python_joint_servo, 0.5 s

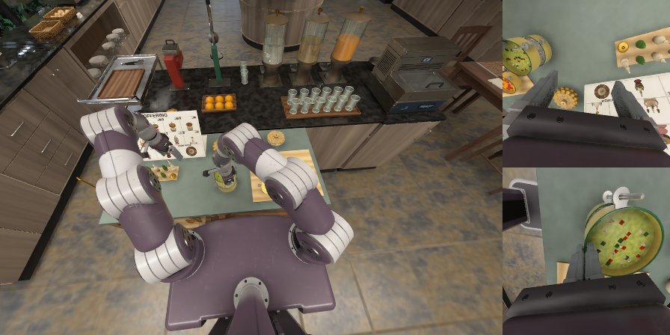R joints -38 54 26 74 0 25 108, 410 80 133, 0 0 -100, 94 33 0, 6. L joints 23 50 14 70 13 50 -59, 524 342 255, 0 -18 -98, 46 87 -16, 94. Torso joints 930. Base. Camera 12 -4 940, 51 -5 -86, -10 -100 0
right.servo_j([-0.656, 0.950, 0.456, 1.294, -0.003, 0.442, 1.894])
right.gripper.move(0.006)
left.servo_j([0.394, 0.881, 0.244, 1.224, 0.222, 0.870, -1.025])
left.gripper.move(0.094)
torso.move(0.930)
base.move(0.000, 0.000, 0.000)

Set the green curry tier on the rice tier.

right.servo_j([-0.657, 1.013, 0.460, 1.252, -0.006, 0.412, 1.899])
right.gripper.move(0.000)
left.servo_j([0.394, 0.880, 0.245, 1.225, 0.223, 0.869, -1.026])
